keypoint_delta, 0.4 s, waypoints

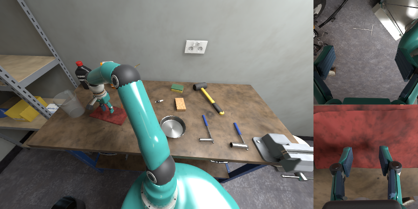R -316 551 473, 0 100 0, 95 0 -30, 45. L -354 399 -275, 0 100 0, 75 0 66, 96. Camera 595, 0 73 69, 100 0 0

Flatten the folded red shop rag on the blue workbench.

R503530499500501501500501500 L500500500
